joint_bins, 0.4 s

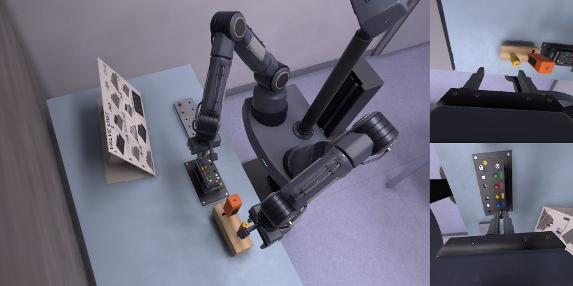R joints -12 40 20 104 -39 54 -34, 420 -39 149, 0 0 -100, 100 -1 0, 8. L joints -37 13 -53 98 -9 69 -12, 407 330 285, 0 -1 -100, 0 -100 1, 76. Torso joints 596. Base. Camera 773 490 1349, -30 -40 -86, -90 42 12

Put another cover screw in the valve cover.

127 127 126 133 124 121 132 0 128 128 128 128 128 128 128 176 128 128 128 128
